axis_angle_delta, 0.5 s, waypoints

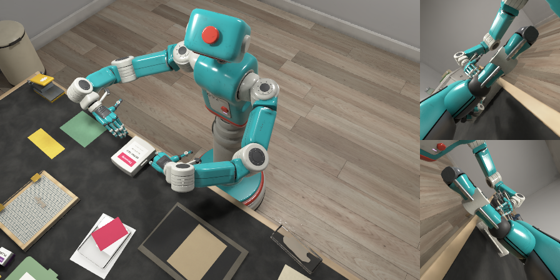R 394 -183 29, 1 31 -95, 2 95 31, 59, tips 80 1 21, 14 69 82, 3 70 83, -8 70 80, -19 69 67. L 404 18 27, -17 -30 -94, 14 93 -33, 38, tips 81 -1 21, 14 -72 81, 3 -27 42, -6 -25 39, -19 -60 71. Camera 748 438 872, -47 -35 -81, -59 81 0

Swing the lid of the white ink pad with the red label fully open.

right position: 0.1 0.6 -2.6; thumb: 0.1 -0.1 0.0; little: 0.1 0.0 0.0
left position: 0.0 -0.8 -2.7; gripper: 3.8; thumb: 0.0 0.0 0.0; index: 0.0 0.0 0.0; middle: 0.0 0.0 0.0; ring: 0.0 0.0 0.1; little: 0.0 0.0 0.0
